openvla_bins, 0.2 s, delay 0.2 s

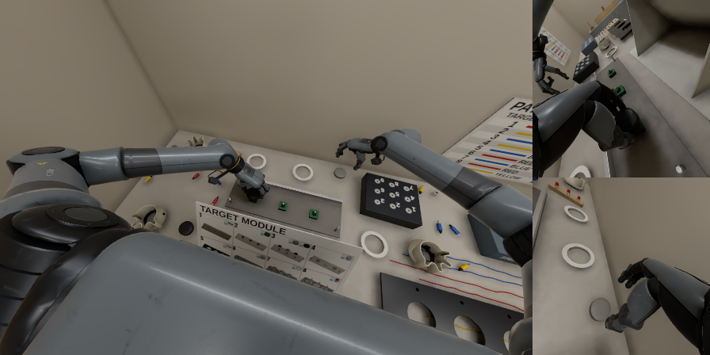R 340 -72 743, 0 54 84, -56 -70 44, 70, tips 16 3 124, 27 90 124, 6 90 125, -13 40 67. L -49 58 701, 0 54 84, -96 -23 15, 45, tips 17 -13 124, 26 -76 124, 6 -74 124, -13 -42 57. Base. Head 17 57. Camera 690, 0 -54 -84

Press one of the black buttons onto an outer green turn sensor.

128 128 128 128 128 128 186 128 128 128 128 128 128 128 128 128 128 128 128 128 129 129 128 128 128 82 128 128 128 128 128 128 128 128 128 128 128 128 128 128 128 128 128
